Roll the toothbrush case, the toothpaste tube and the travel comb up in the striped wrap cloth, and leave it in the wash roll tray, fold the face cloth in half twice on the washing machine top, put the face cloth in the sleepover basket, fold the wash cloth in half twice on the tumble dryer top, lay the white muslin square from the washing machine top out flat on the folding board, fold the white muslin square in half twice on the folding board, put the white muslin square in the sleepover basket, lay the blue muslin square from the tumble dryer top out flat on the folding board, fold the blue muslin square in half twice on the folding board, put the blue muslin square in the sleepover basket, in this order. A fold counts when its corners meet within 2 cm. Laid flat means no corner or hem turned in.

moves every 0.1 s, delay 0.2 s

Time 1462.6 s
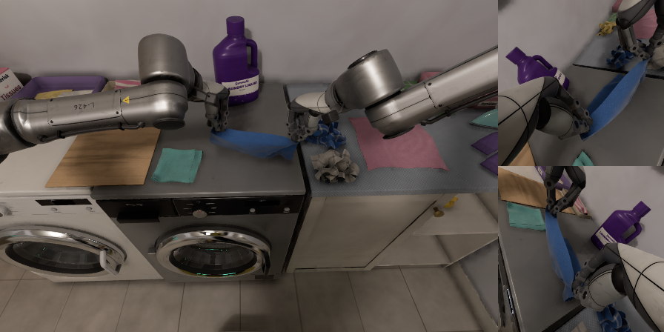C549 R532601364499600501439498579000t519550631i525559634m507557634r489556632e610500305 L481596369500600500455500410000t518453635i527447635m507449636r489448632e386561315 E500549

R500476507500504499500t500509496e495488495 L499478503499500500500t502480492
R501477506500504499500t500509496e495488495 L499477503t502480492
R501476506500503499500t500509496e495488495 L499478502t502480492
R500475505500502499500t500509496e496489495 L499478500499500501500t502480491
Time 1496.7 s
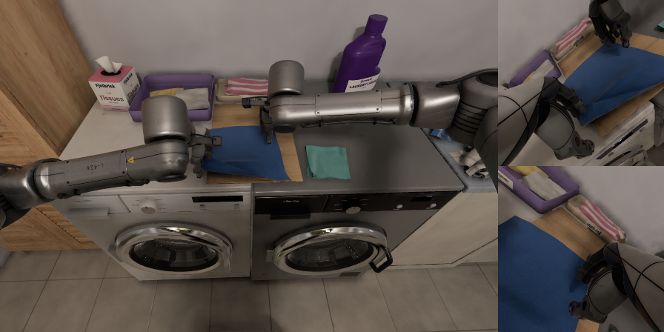C549 R513621388501599488491512599041t514524634i525581635m507581635r489581632e595554326 L469618355500600491492491401049t513482634i525417636m507416635r488416632e385586306 E500549

R488505521500498500500t499500500 L501504503498505500500
R490508519500498500500t500506500i500497500m500499500r500497500e478504506 L501504503498504500500
R492514515500497500500t500502500i500498500m500497500e481507504 L501504503498504500500
R494517511500497500500t500502500m500499500e483510503 L502504503498504500500
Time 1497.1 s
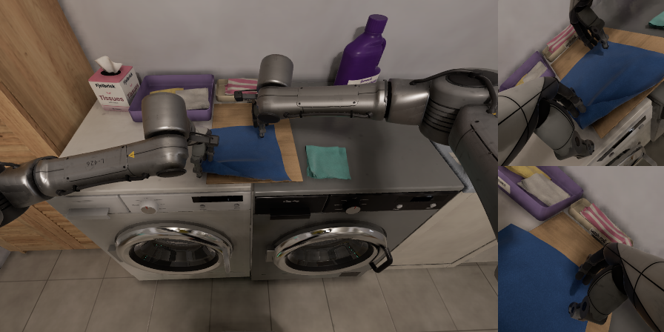C549 R508623397502599487489513598040t514524634i525580635m507580635r489579632e586556329 L470621356499599487484487402049t513482634i525417636m507416635r488416632e385586306 E500549

R497513506t500508498i499495499m500496499 L502502501499503500500
Rt500499500i500501500m500501500 L501500499
R501499499500500500500t500503500i500498500m500499500
Rt499495501i500501501
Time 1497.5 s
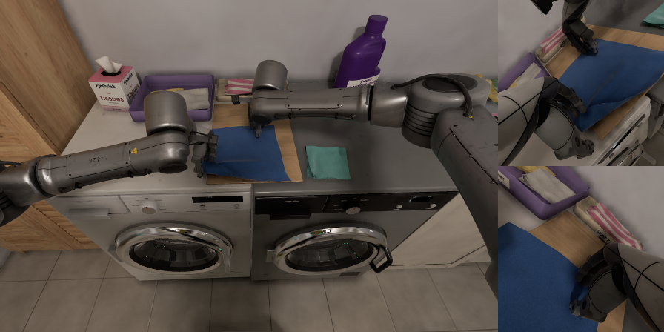C549 R506629401502599486485514598030t515530633i524575635m507576635r489577632e580559330 L470622357498599485480485403049t513482634i525417636m507416635r488416632e385585306 E500549

hold
hold
hold
hold
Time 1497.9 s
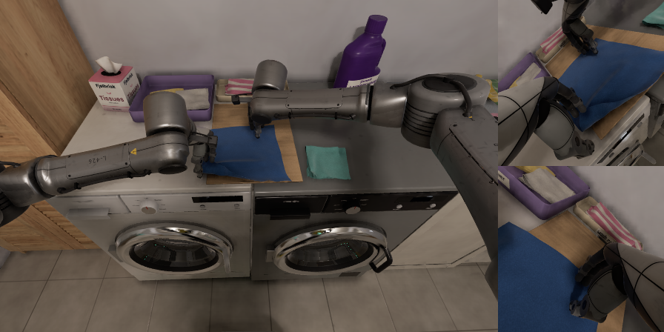C549 R506629402502599486485514598034t515526634i524576636m507576635r489577632e580559330 L470622357498599485480485403049t513482634i525417636m507416635r488416632e385585306 E500549

R502499499
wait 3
R500500498
R500501498
R500502498
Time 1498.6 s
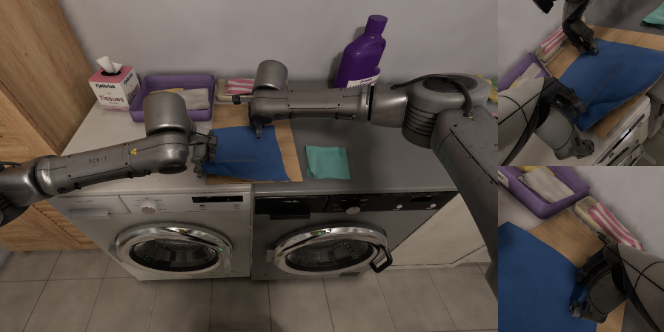C549 R506629402502599486485514598035t515526634i524576636m507576635r489577632e580559330 L470622357498599485480485403049t513482634i525417636m507416635r488416632e385585306 E500549

R501503499
R501503499
Ri501500500
R501502498
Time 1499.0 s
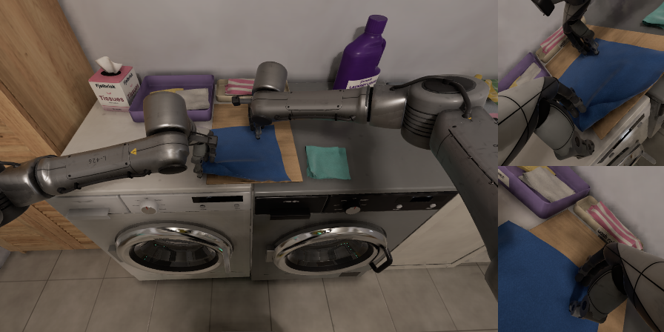C549 R506630402502599486485514598034t514526634i524576635m507576635r489577632e580560330 L470622357498599485480485403049t513482634i525417636m507416635r488416632e385585306 E500549

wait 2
Ri500501500
hold
Ri500502500
hold
Ri500502501
hold
R502501500
R505502503500501500500
R508502506500502500500
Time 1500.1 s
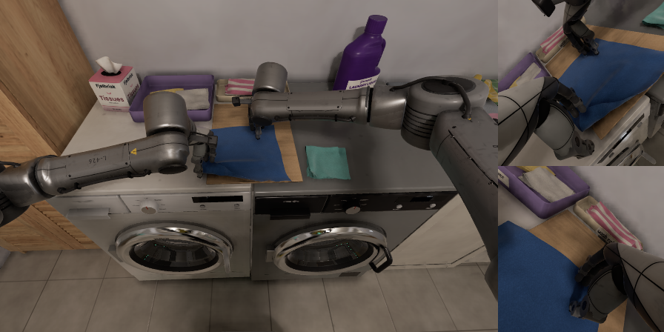C549 R506630402502599486485514598034t514526634i525576635m507576635r489577632e580560330 L470622358498599485480485403049t513482634i525417636m507416635r488416632e385585306 E500549

R509502507499502500500
R509502507499502500500
R509502507500502500500i501504501
R509502507500502500500
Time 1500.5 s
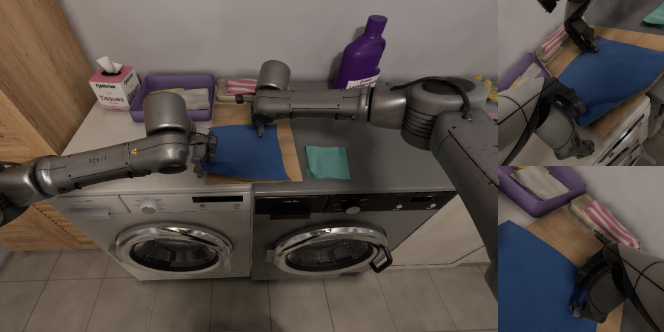C549 R508630405501599486488514598034t514526634i525574635m507576635r489577632e580560330 L470622358498599485480485403049t513482634i525417636m507416635r488416632e385585306 E500549

R510502507500502500500i500505501
R509502507500502499500i500505501
R509502507499502499500
R509503507499502500500i500506501
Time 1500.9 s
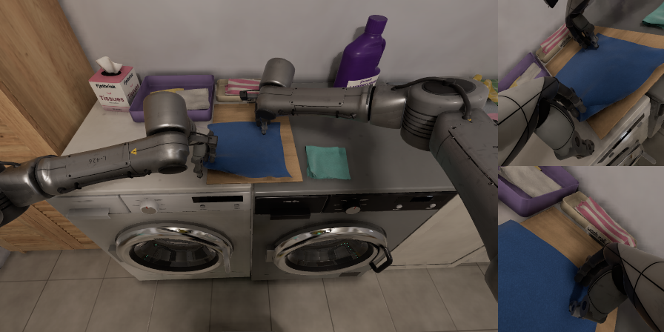C549 R512630408501599487490513599034t514526634i525575635m507576635r489577632e580560330 L470622358498599485480485403049t513482634i525417636m507416635r488416632e385585306 E500549

R509503507500502500500
R510502507500503500500
R509502507i500506501
R509503507499502499500
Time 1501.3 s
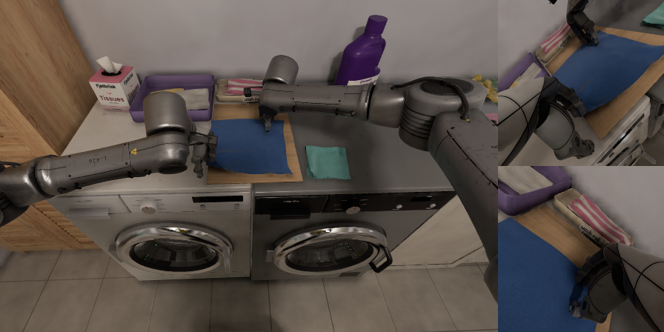C549 R515630412501599486493514599034t514526634i525575635m507576635r489577632e580560331 L470622358498599485480485403049t513482634i525417636m507416635r488416632e385585306 E500549

R508502506499502499500
R507502505500502500500
R504503502500501500500i500506500
hold
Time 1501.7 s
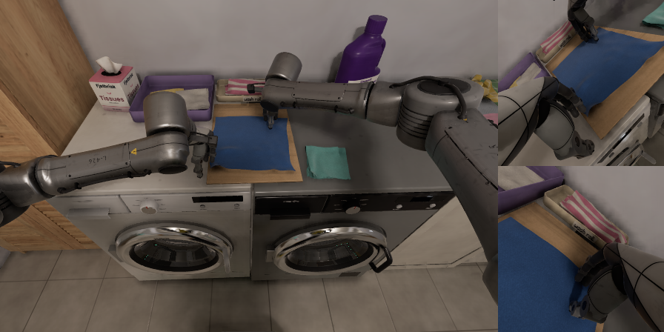C549 R518630415500599486496514599035t514526634i525576636m507576635r489577632e579560331 L470622358498599485480485403049t513482634i525417636m507416635r488416632e385585306 E500549

hold
Ri501505501
L503501501500499500500t500499500i500501500m500501500r500501500
L507503504500497501500
L510504506500495501500t500498500r500502500
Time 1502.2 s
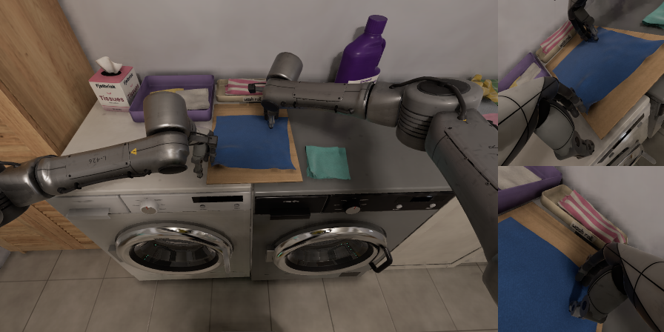C549 R518630416500599486496514599035t514526634i525577635m507576635r489577632e579561331 L470622358498599485480485403049t513482634i525417636m507416635r488416632e385585306 E500549

Ri500504501 L511504506500495500500t501493499i500504500m500502500
Ri500504502 L510505506500495500500t500499500i500501500m500501500r500502500
R501502498i500504502 L509506505500495500500t500495499i500503499m500502499
L508508504500495501500t500501500i500501500m500502500r500502500
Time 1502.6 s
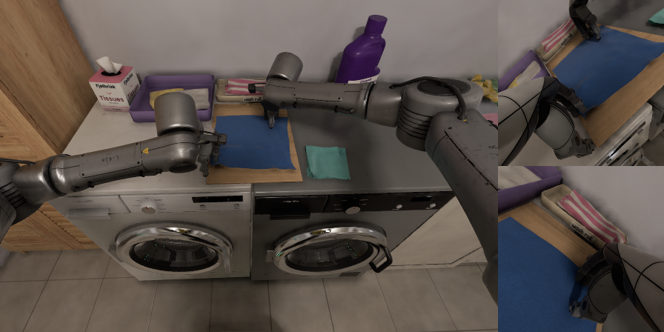C549 R518630416500599486496514599035t514526634i525577635m507576635r489577632e578561331 L473624360498599485485485402045t514479634i525418636m507418635r489418632e389587308 E500549

L507510502501495500500
L505508501501496500500
L503504500e503500502
Ri500504500
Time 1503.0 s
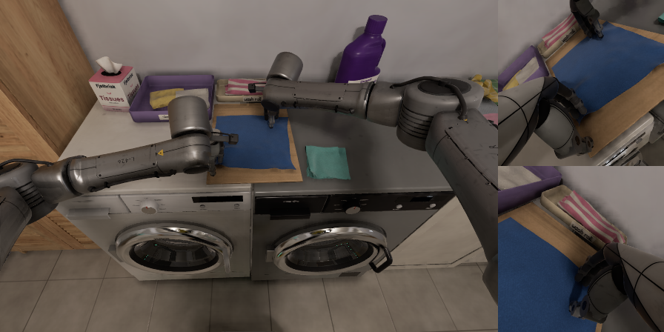C549 R518630416500599487496513599035t514526634i525576636m507576635r489577632e579561331 L476628362499599485493485401041t514478634i525420635m507420635r489420632e394590310 E500549

hold
hold
L500500499
L500501499
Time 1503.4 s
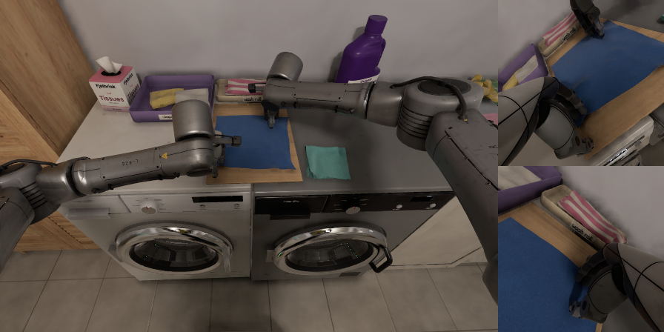C549 R518630416500599487496513599035t514526634i525577635m507576635r489577632e579561331 L477629362499599485495485401042t514478634i525421635m507420635r489420632e395590310 E500549

Ri500503501 L500502499
L500502499
L501502499
L501501499
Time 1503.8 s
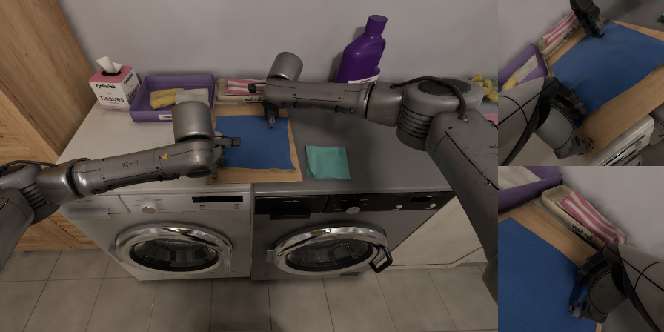C549 R518630416500599487496513599035t514526634i525577636m507576635r489577632e579561331 L477630362499599485494485401042t514478634i525421635m507420635r489420632e394590310 E500549

L501501499
hold
hold
Li500499500
Ri501502500
L500501499
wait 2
Ri500502500
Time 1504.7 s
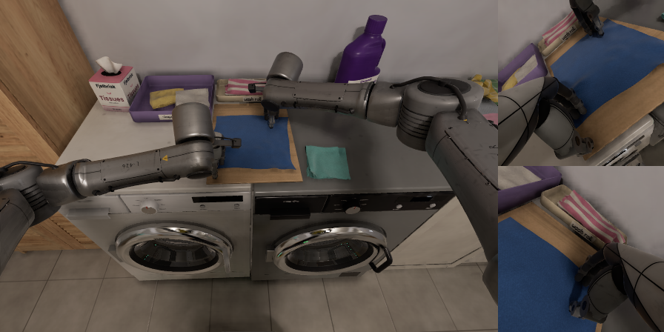C549 R518630416500599487496513599035t514526634i525576635m507576635r489577632e579561331 L477630362499599485494485401041t514478634i525421635m507421635r489420632e394591310 E500549

L500501497
L499501496
Ri499502501 L498500496
L498500496
L498501496
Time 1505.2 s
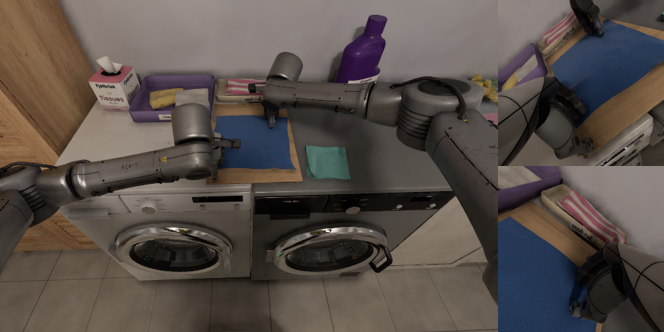C549 R518630416500599486496514599035t514526634i525577635m507576635r489577632e579561331 L477630361499599486494486401042t514478634i525420635m507421635r489420632e394591310 E500549

L498500496
L499500497
hold
hold
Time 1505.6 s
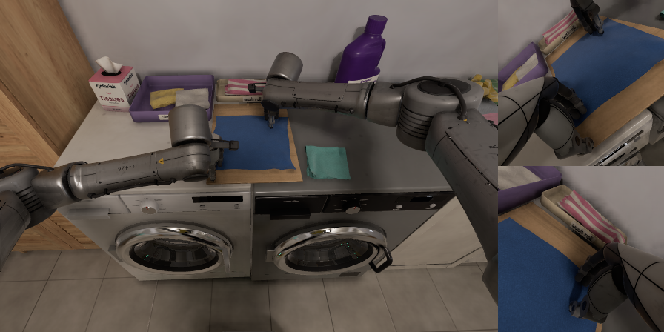C549 R518630416500599487496513599035t514526634i525577635m507576635r489577632e579561331 L476630360500599485494485401042t514478634i525420635m507421635r489420632e393591309 E500549

R502493498500500499500t500498500i500503500m500501500r500501500 L501490498
R503484496501501499500i500504500m500502500r500502500 L500480498501500500500
R506480493503501500500i500502500 L500478505503499500500
R510482488503501500500t500499500i500499500 L500482513504499500500
R512486485503501500500t500499500i500499500 L500485519504499500500
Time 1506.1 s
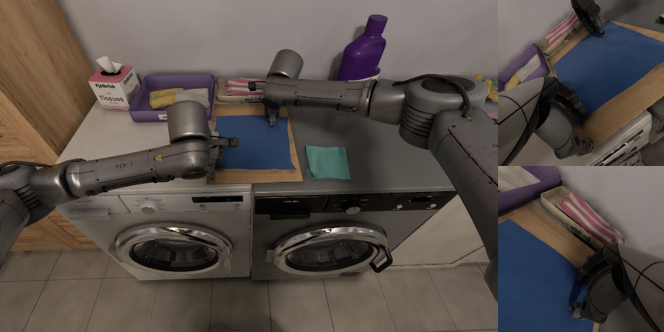C549 R519627415501599487496513599038t514524634i525579635m507577635r489578632e580559330 L476626359500599486494486401042t514478634i525420635m507421635r489420632e393589309 E500549

R513488484504501500500m500501500r500501500 L500488522504498500500
R513489484504501500500t500499500 L500490522505498500500
R513488484504502500500t500499500i500501500m500501500e520494493 L500489521505498500500
R513488484503502500500t500499500e520492492 L499488520505498500500
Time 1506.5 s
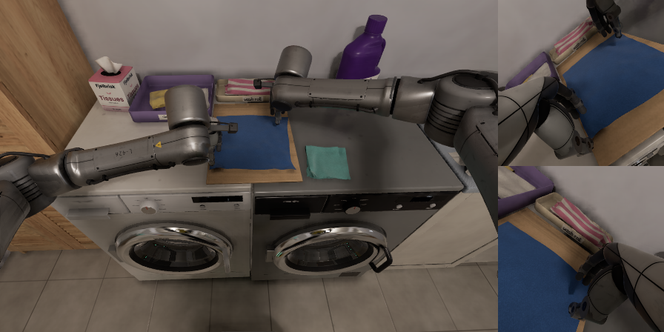C549 R523621410501600493498507600039t514523634i525579635m507578635r489579632e590556328 L475620367500600491497491400042t514478634i525420635m507421635r489420632e394586312 E500549

R513489485503501500500t500499500 L499489519505498500500e504493506
R508493490 L500493512
L500496504
R500500498500500500500
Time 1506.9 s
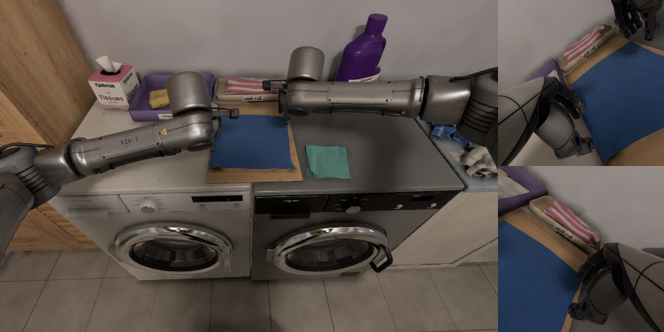C549 R529616404501600499500501600041t514522634i525580636m507579635r489580632e600553324 L475615377500600498499498400042t514478634i525420635m507421635r489420632e396583315 E500549

hold
R500499499
hold
hold
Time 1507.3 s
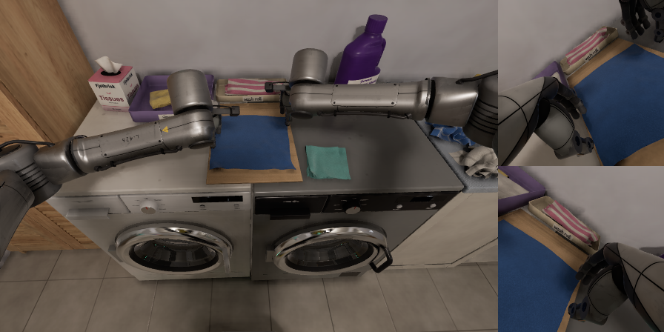C549 R529616403501600500501500600041t514522634i525580636m507579635r489580632e601553323 L475615378500600499500499400042t514478634i525420635m507421635r489420632e396583315 E500549

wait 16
R499503495 L500503506501500500500
R499507490 L500507514
R498510489 L501510517
R498510489 L501509517501500500500
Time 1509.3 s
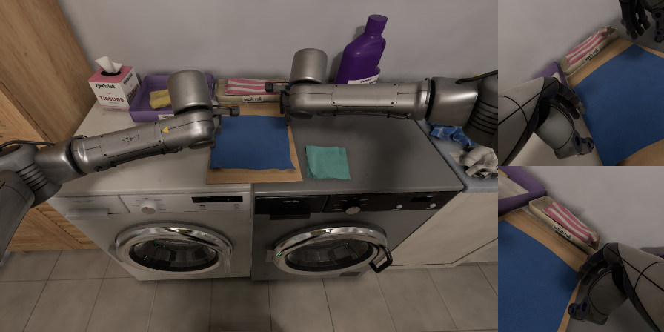C549 R529616403501600500500500600041t514522634i525580636m507579635r489580632e601553323 L475616379500600499500499400042t514478634i525420635m507421635r489420632e396583315 E500549

R498510489501500501500 L501508516
R498509489 L501508516
R498509490 L501508516502500500500
R498510491 L501509516
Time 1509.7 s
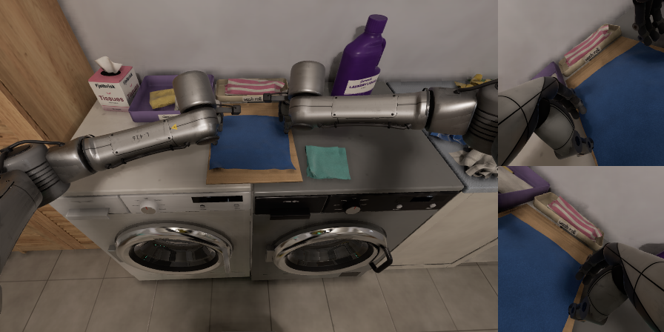C549 R528621398500600500500500600041t514522634i525580636m507579635r489580632e602557322 L475620387500600499500499400042t514478634i525420635m507421635r489420632e399584316 E500549

R499512493 L500511514
R500513496 L500513510
R500513497 L500516506
R500512498 L500517504
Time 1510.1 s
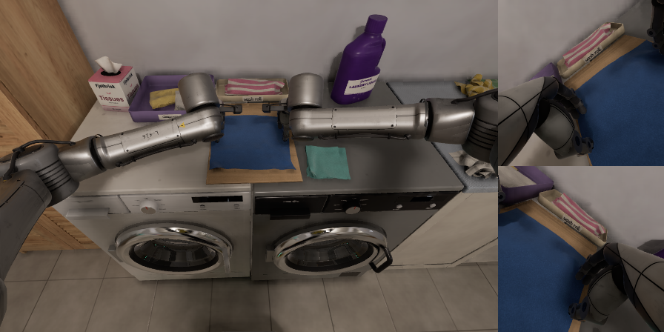C549 R528626395500600501500499600041t514522634i525580636m507579635r489580632e603560321 L476625394500600500500500400042t514478634i525420635m507421635r489420632e403585317 E500549

R499507498 L500511501e502503499
hold
L499499499
hold
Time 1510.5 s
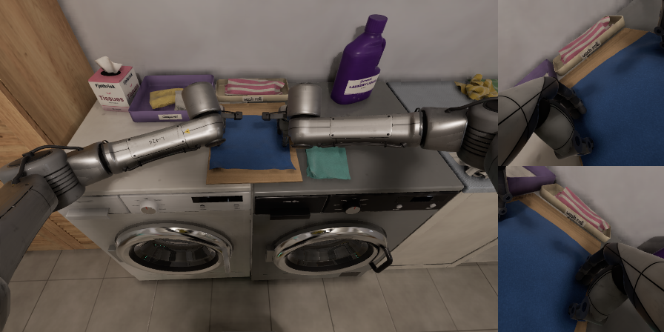C549 R528631395500600501501499600041t514522634i525580636m507579635r489580632e603563321 L476631396500600501500501400042t514478634i525420635m507421635r489420632e404588316 E500549

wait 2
R500500499 L500500499
R500502499 L500502499
R500504499 L500504499
R500505499 L500505499
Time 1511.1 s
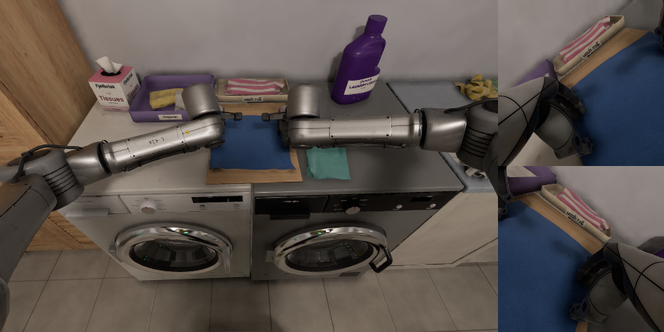C549 R527631395500600501500499600041t514522634i525580635m507579635r489580632e603564321 L476631396500600501500501400042t514479634i525420635m507421635r489420632e404588317 E500549

Lm500499500
L500504499
Lt500500501i500501500
R500504499m500501501
Ri501499500
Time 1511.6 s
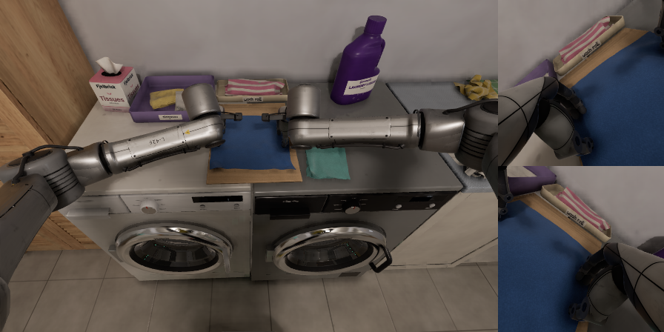C548 R527631395500600501500499600042t514522634i525580635m507579635r489580632e602564322 L476631397500600501499501400042t514478634i525420635m507420635r489420632e404588317 E500549

Rt500499501
R500503499 L500504499
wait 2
Ri499501500
L500503500499500500500
R500503499499500500500 L500503500498500500500t500501500
hold
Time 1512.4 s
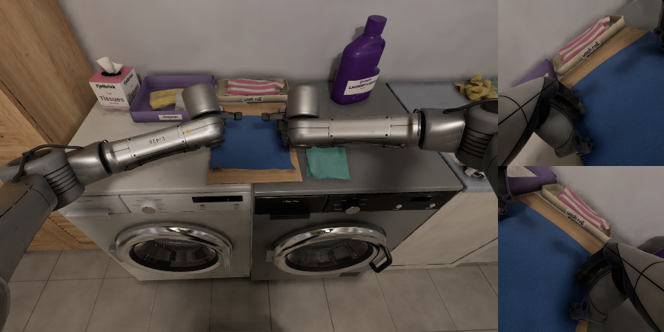C549 R527631395500600501500499600041t514522634i525579635m507579635r489580632e602564322 L476631397500600501499501400041t514478634i525421635m507420635r489420632e404588317 E500549

Li500499500
Lm500500501
Li500498501
Rm500502501
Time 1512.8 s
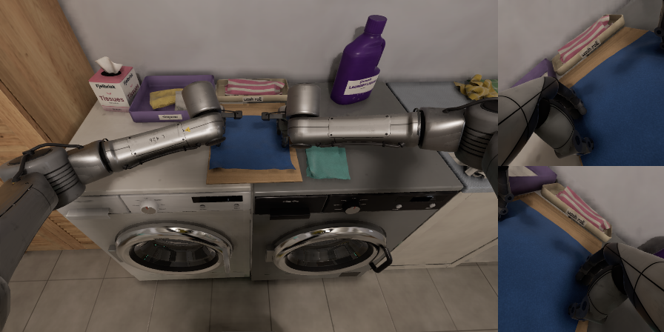C549 R527631395500600500500500600041t514522634i525580635m506579635r489580632e602564322 L476631397500600499499499400041t514479634i525421635m506420635r489420632e404588318 E500549

R501504499i501500500 L500504498t500499500
Lm500499500
Rt500498499
Li501498500
Ri499500500
hold
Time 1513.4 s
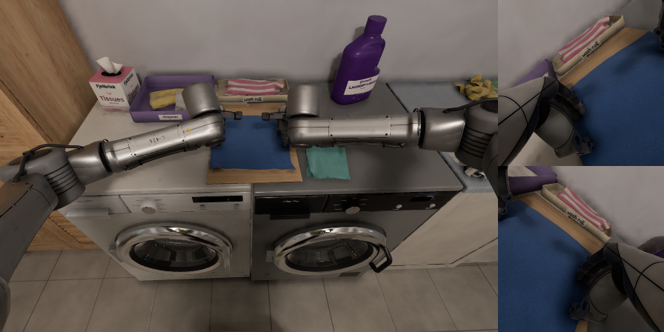C548 R528631395500600500500500600041t514522634i525580635m506579635r489580632e602564322 L476631397500600500499500400041t514478634i525421636m506420635r489420632e404588318 E500549

Rt500501500 Li500498500
R500503499500500500500m500501500r500499500 L500504499500500500500t500501500
Rt500505500i500497500m500499500r500496500 L500504499501500500500
R501504499500500500500t500507500i500496500m500498500r500494500
Rt500506500 L499503499
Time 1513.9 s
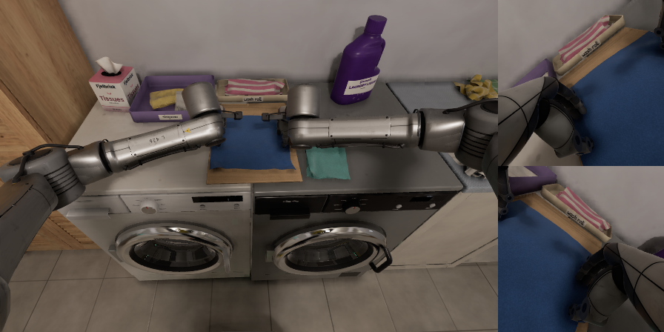C549 R527631395500600501500499600042t514521634i525579635m506579635r489580632e602564322 L476631397500600500499500400042t514478634i525420635m506420635r489420632e404588317 E500549

Rt500504500m500498500r500497500 Li500501500
Rm500498500r500497500 Lt500501500m500500501
R500503499t500501500 L500504499
hold
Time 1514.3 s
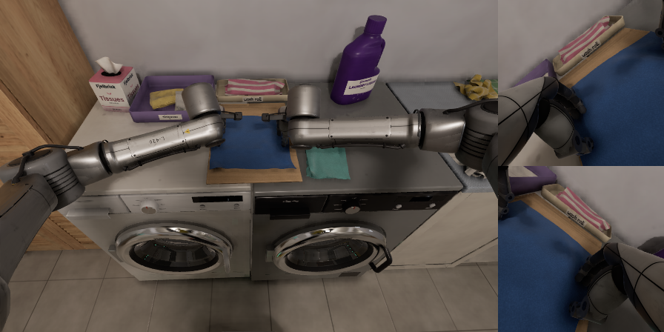C548 R527631395500600501500499600036t514525634i525576635m506577635r489573632e602564322 L476631397500600500499500400042t514478634i525419635m506420635r489420632e404588317 E500549

Rr500499500
hold
Rt500500501
Lm500499501
Rr500499500
Ri500499500m500499500
R500503500499501500500r500499500
Rr500499500 Lm500498500
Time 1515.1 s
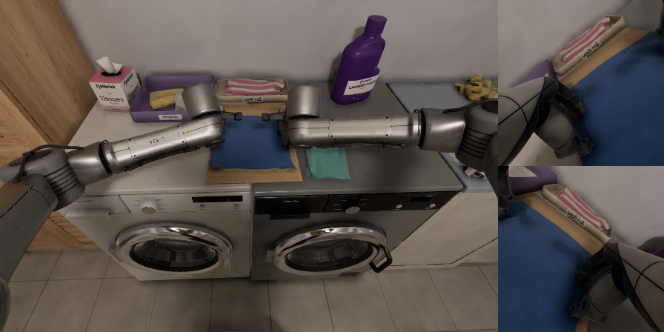C549 R527631395500600501500499600034t514525634i525576635m506576635r489571632e602564322 L476631397500600501499501400042t514478634i525420635m506421635r489420632e404588317 E500549

Rt500501499i500499500m500499500
Rr500499500
hold
R501504499 Lm501499501
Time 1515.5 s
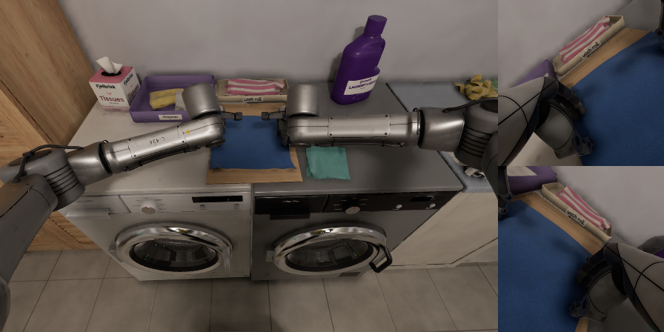C549 R527631395500600499501501600033t514525634i524574635m506574635r489570632e602564322 L476631397500600501499501400042t514478634i525420635m506420635r489420632e404588317 E500549

hold
Li500501500
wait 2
Lt500499500m499500500r500502500
R500503499500500500500i500501500m500501500r500503500 Lt500494499i500503499m499502499r500506500
R500503498501500500500r500505500 L499504499501500500500t501487498i499507499m500504499
